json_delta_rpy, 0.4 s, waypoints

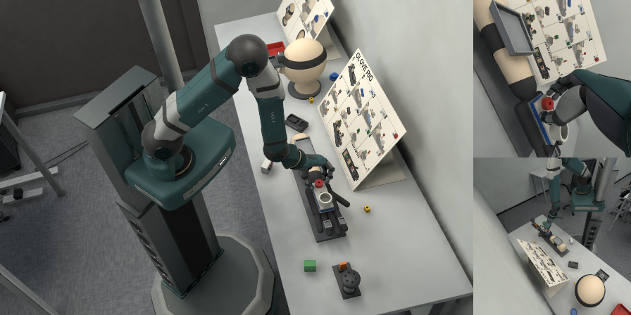R 357 307 130, 29 -11 -95, 36 93 0, 38, tips 15 21 124, 24 73 125, 6 73 125. Base. Camera 834 -439 1383, -47 42 -78, 77 63 -13

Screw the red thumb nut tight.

{"arm": {"position": {"x": -1.6, "y": 0.7, "z": -0.4}, "rotation": {"roll": -2.2, "pitch": -5.0, "yaw": 6.9}, "thumb": {"thumb_x": 0.2, "thumb_y": 0.2, "thumb_z": 0.0}, "index": {"index_x": -0.1, "index_y": 0.3, "index_z": 0.2}, "middle": {"middle_x": 0.0, "middle_y": 0.8, "middle_z": 0.0}}, "base": {"forward": 0.1, "left": 0.0, "turn_left": 0.0}}
